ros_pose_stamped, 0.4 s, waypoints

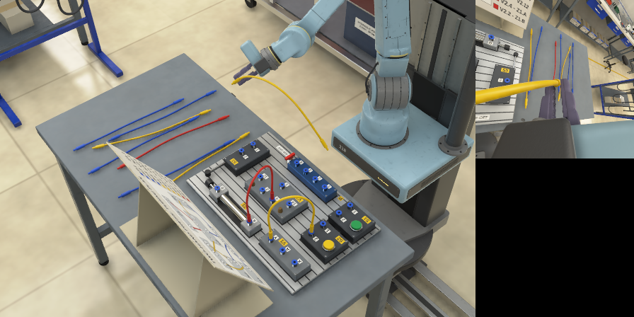R 455 -211 268, 82 -29 -50, 16 -71 68, 9. Base. Camera 1201 881 1398, -37 -56 -74, -80 60 -5
pose: {position: {x: 0.4552, y: -0.2112, z: 0.2685}, orientation: {x: 0.831, y: 0.239, z: 0.408, w: 0.293}}
gripper: {position: 0.0087}
base: {forward: 0.0000, left: 0.0000, turn_left: 0.000}

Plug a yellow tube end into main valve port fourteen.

pose: {position: {x: 0.4656, y: -0.0914, z: 0.2487}, orientation: {x: 0.867, y: 0.152, z: 0.439, w: 0.179}}
gripper: {position: 0.0000}
base: {forward: 0.0000, left: -0.0002, turn_left: 0.000}
